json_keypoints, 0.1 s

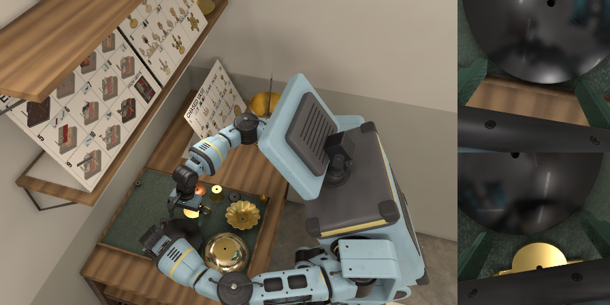R 615 -51 37, 5 21 -98, 97 -23 0, 110. L 653 114 37, -5 -20 -98, -97 23 0, 109. Base. Camera 375 717 1274, 6 -67 -74, -100 -8 -1
{"right": {"points": [608.6, -76.0, 154.1, 551.6, -36.3, 36.8, 677.7, -65.9, 37.0]}, "left": {"points": [659.4, 138.8, 153.9, 590.2, 129.5, 36.8, 716.0, 99.1, 36.4]}, "base": [0.0, 0.0, 0.000]}

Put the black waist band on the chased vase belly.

{"right": {"points": [609.0, -76.3, 149.4, 552.0, -36.7, 31.9, 678.2, -66.3, 32.3]}, "left": {"points": [659.4, 139.3, 147.8, 590.3, 129.9, 30.6, 716.1, 99.7, 30.3]}}
